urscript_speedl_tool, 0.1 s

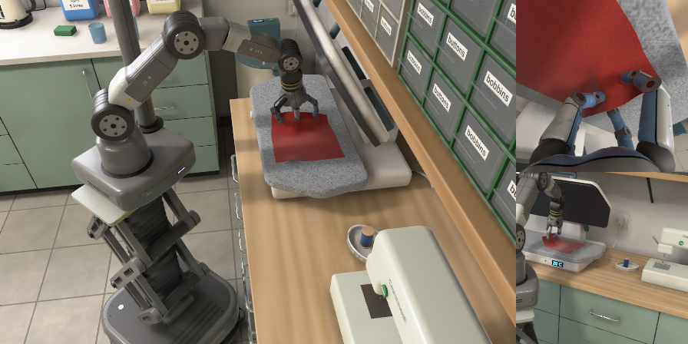R 89 761 1072, 13 97 19, -13 -17 98, 0, tips 0 -4 121, 43 0 123, 0 9 124, -56 0 123. Camera 897, -2 67 74, 100 3 0

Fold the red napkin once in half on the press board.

speedl(in_tool([0.001, -0.009, -0.008, 0.00, 0.00, 0.00]), a=5)
rq_move(255)
set_thumb([0.000, 0.000, 0.000])
set_index([0.000, 0.000, 0.000])
set_middle([0.000, 0.000, 0.000])
set_ring([0.000, 0.000, 0.000])
